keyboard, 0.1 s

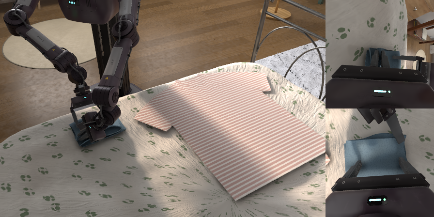R -307 844 909, 28 79 -55, -90 0 -44, 110. L -331 842 816, -66 73 17, -40 -53 74, 7. Camera 1451, 0 65 76, 100 0 0

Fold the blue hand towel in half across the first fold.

L> a1 z15
